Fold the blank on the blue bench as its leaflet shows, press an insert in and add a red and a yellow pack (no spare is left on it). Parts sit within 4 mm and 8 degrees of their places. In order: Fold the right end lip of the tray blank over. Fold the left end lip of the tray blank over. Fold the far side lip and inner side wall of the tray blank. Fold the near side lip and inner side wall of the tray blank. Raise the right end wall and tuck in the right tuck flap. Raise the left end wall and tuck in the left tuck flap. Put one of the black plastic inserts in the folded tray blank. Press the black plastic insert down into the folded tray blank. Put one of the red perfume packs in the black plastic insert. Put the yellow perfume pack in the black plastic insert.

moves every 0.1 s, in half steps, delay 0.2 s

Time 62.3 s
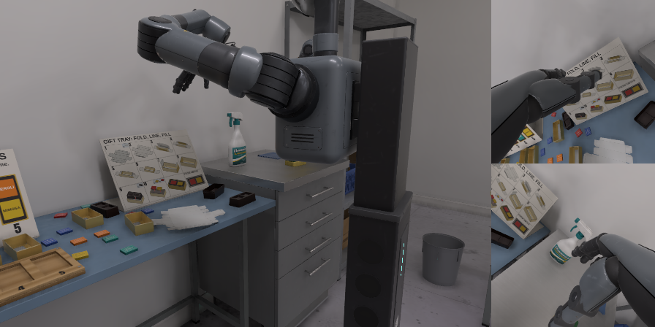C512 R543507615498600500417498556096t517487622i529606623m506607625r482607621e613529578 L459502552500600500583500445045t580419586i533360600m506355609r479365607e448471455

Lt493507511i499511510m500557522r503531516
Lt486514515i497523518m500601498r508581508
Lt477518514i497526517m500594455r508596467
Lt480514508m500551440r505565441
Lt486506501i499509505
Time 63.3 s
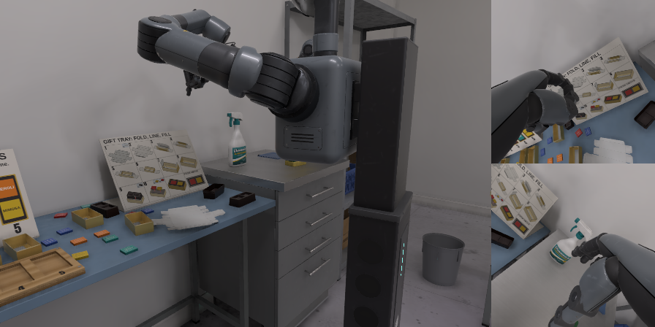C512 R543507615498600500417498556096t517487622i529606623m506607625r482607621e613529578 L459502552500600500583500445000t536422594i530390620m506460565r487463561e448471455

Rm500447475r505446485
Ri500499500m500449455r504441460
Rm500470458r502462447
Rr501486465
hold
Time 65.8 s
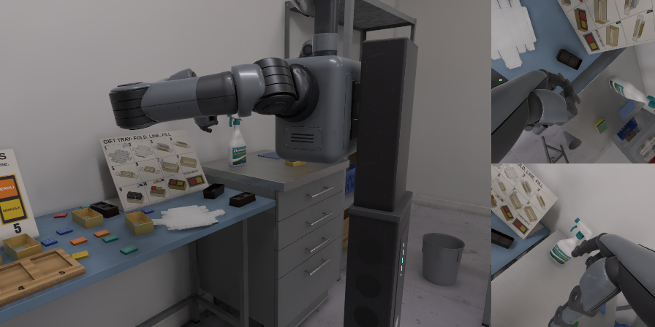C512 R542507615498600500417498556071t517487622i529605624m506544575r487540567e613529578 L470522556554503584517402493000t535423595i530390620m506460564r487463559e440510427

L446548452491428372500
L441558443492428370500
L442568438491430372500
L447578430493432376500
L454582425494432380500
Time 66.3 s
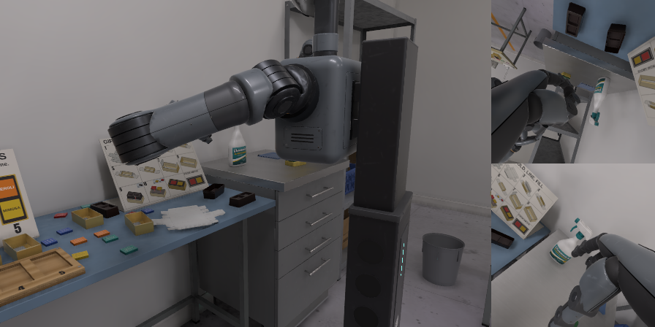C512 R543507615498600500417498556071t517487622i529605624m506544575r487540567e613529578 L453534545475490596422443474000t535423595i530390620m506460564r487463559e448524406

L463588420496432384500
L473588420496434395500e551514440
L481588417497434403500e546504446
L489582420498438411500e541496451
L495578423499440419500e538494459
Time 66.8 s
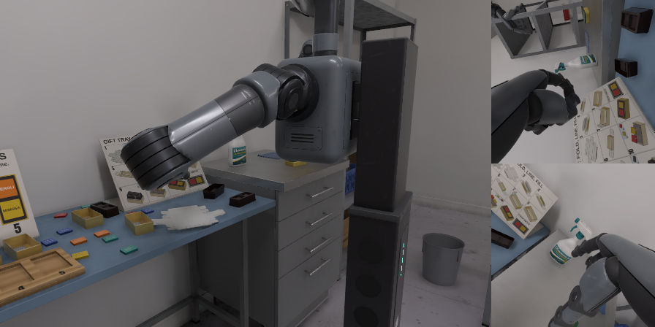C512 R543507615498600500417498556071t517487622i529605624m506544575r487540567e613529578 L442559523442550565440528425000t535423595i530390620m506460564r487463559e461530387

L500572425500444429500e535492464
L505562432498450441500e528490470
L508552441499456449500e524490475
L509544451500462460500e519490480
L509534461498470469500e516494486
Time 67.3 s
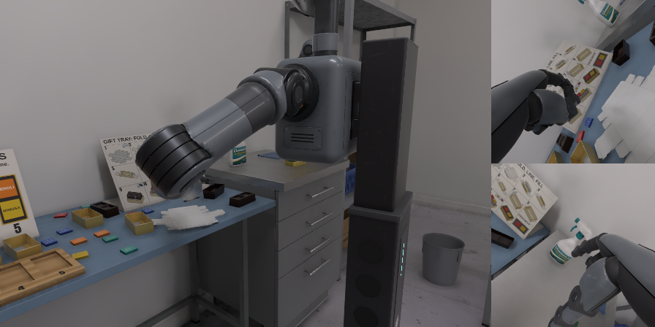C512 R543507615498600500417498556071t517487622i529605624m506544575r487540567e613529578 L442580502465586538515545412000t535423595i530390620m506460564r487463559e471528376

L506524471497478477500e512494489
L505514480498486486500e505494495
L503506492e500496498
L500502498
hold
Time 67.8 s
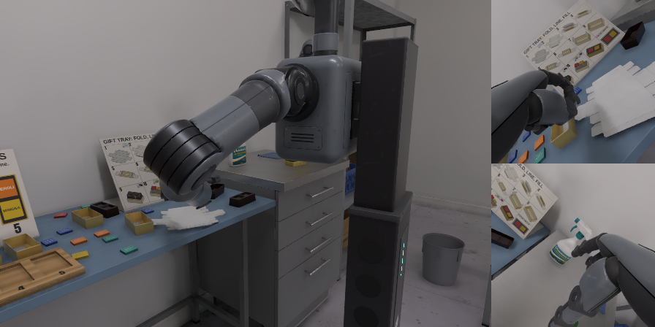C512 R543507615498600500417498556071t517487622i529605624m506544575r487540567e613529578 L445588492482594530548535419000t535423595i530390620m506460564r487463559e475526372

L500500500
hold
R500500500
R494506501
R483514504498500502500
R473522506495498503500e488510502
R462528509494498503500e479516505
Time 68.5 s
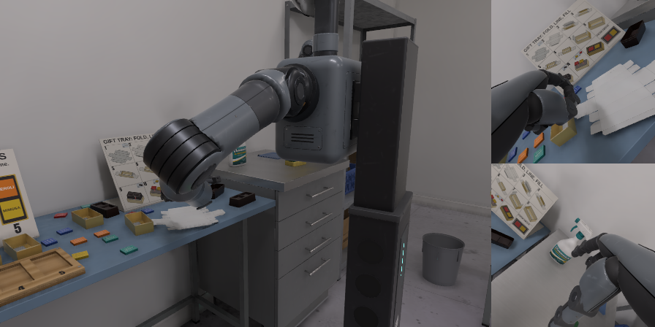C512 R542508615498600500417498556071t517487622i529605624m506544575r487540567e613529578 L445588492482594529548535419000t535423595i530390620m506460564r487463559e475526372

R453538508492498503500e477518505
R441546506491496505500e473520504
R431554503491494505500e469524504
R419560499491494505500e465526503
R408568491491494505500e461526503
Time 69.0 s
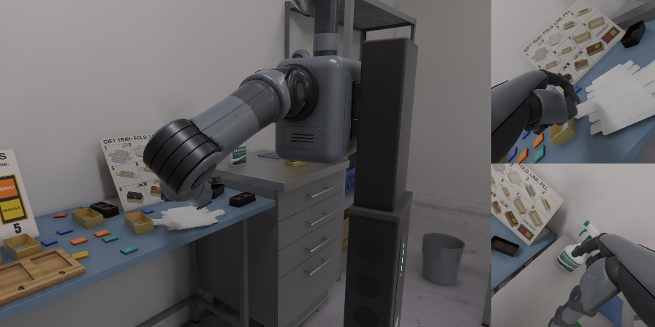C512 R531516617495600493416500554071t517487622i529605624m506544575r487540567e608533579 L445588492482594529548535419000t535423595i530390620m506460564r487463559e475526372

R399574482491492505500e457528502
R393578471491490505500e451530501
R387582458494488503500e447528501
R382584445495486503500
R380586433495484503500
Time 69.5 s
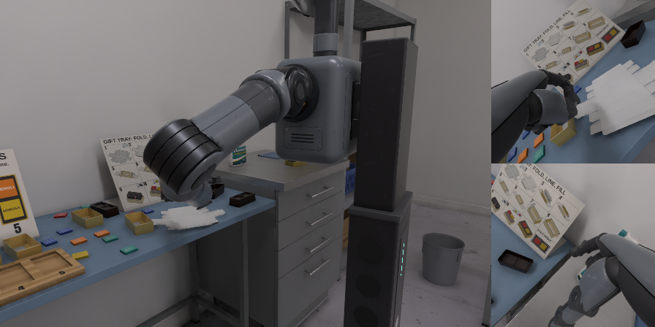C512 R506535613493598484412501548071t517487622i529605624m506544575r487540567e597539580 L445588492482594529548535419000t535423595i530390620m506460564r487463559e475526372

R384584419498482502500
R386584404502480502500e440520494
R394580392504478503500e445516492
R403578386504476503500e443514492
R414574379506474503500e443512490
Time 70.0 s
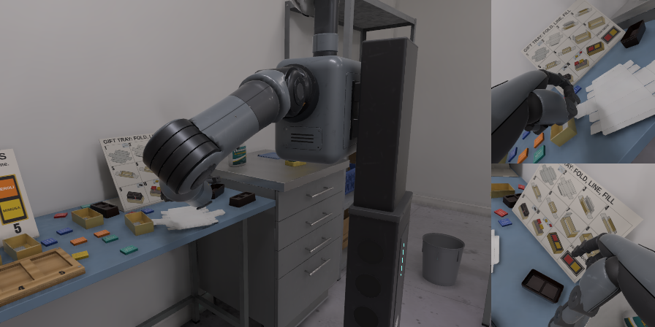C512 R472560591496598480405502531071t517487622i529605624m506544575r487540567e581545580 L445588492482594529548535419000t535423595i530390620m506460564r487463559e475526372

R424570377507474505500e447508489
R437566374509472505500e449506487
R450562378510472503500e451504487
R463558384510474503500e455502488
R475554392509474505500e461500489
